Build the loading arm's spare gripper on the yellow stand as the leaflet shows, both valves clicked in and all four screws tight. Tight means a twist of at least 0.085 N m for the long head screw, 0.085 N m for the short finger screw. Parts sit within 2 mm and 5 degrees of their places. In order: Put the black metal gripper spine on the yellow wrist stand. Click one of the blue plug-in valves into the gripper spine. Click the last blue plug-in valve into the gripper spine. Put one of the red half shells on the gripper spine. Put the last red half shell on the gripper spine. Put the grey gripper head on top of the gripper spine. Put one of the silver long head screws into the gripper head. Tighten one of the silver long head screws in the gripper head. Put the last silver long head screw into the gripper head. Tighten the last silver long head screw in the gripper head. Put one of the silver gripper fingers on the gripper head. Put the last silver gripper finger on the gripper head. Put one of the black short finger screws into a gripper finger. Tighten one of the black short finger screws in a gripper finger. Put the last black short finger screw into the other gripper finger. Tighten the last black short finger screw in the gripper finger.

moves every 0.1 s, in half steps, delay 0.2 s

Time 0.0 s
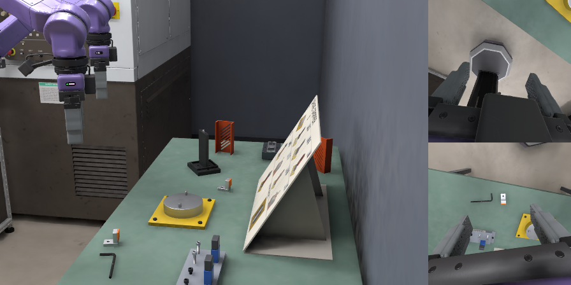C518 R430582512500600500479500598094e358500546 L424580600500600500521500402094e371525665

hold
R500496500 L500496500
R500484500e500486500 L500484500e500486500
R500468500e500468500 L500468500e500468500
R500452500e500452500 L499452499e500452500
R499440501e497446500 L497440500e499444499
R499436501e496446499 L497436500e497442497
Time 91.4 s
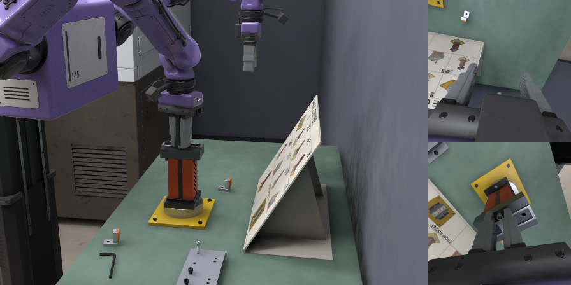C518 R481601551499600500412499548016e447495494 L526568629500600500516500599071e467514688

R500500500501454499500
R500500500501410499500
R500500500501376499500
R500498500500368500500
R500500500500366500500e504510490
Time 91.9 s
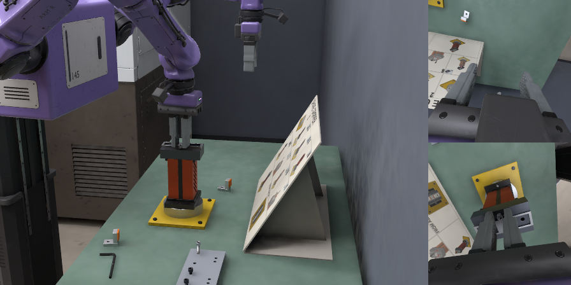C518 R481601551499600500402499518016e447496492 L526568629500600500516500599071e467514688

R500500500500366500500
R500500500501366499500
R499500499501366499500
R499500499501366499500
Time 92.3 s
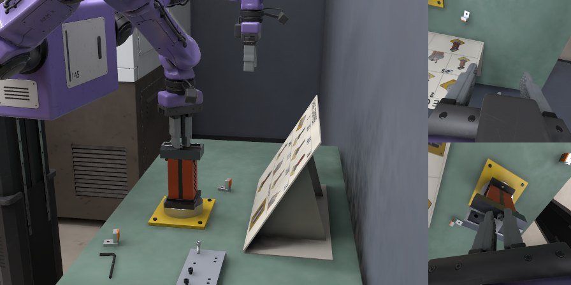C518 R481601551499600500419499441016e448498490 L526568629500600500516500599071e467514688

R499500499500366500500e503506494
R500500500500366500500
R500500500500366500500
R500500500500366500500
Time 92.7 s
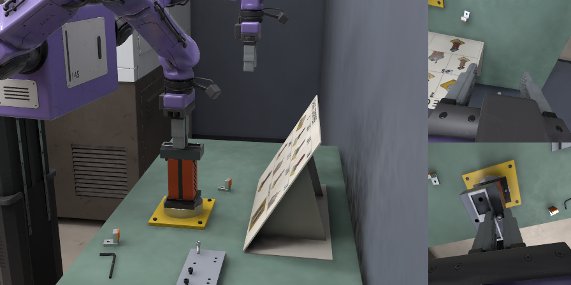C518 R481601551500600500487500401016e448500488 L526568629500600500516500599071e467514688

R501500499501366499500
R501500499501366499500e500504497
R500500500500366500500
R500500500500366500500 L500500500
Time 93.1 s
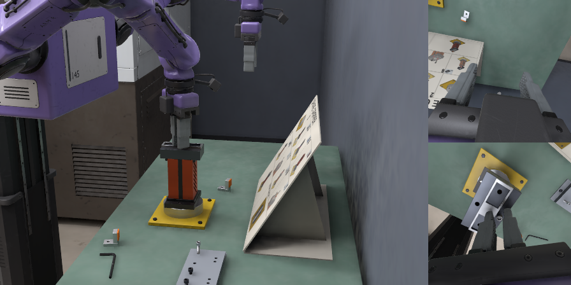C518 R481601551500600500563500422016e449502487 L526568629500600500516500599071e467514688

R500500500500366500500
R500500500500364500500
R500500500500364500500
R500500500500366500500
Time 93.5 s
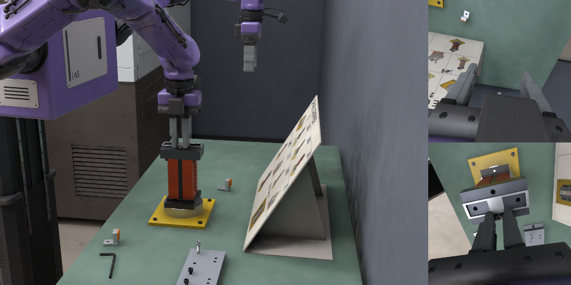C518 R481601551500600500600500492016e449503486 L526568629500600500516500599071e467514688

R500500500500366500500e500502500
R500500500500366500500
R500502500500366500500
R500502500500366500500
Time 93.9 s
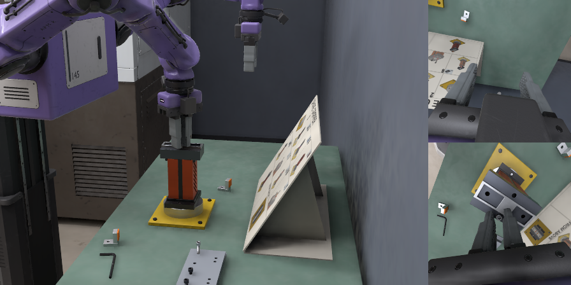C518 R481601551500600500574500567016e449504486 L526568629500600500516500599071e467514688

R499502499500374500500
R499500499500410500500
R500500500500454500497
hold
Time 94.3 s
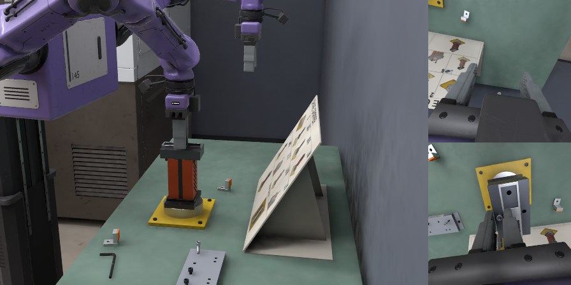C518 R481601551500600500505500600016e449505485 L526568629500600500516500599071e467514688

R500500500500498500497
hold
R500500500500500500497
R500500500
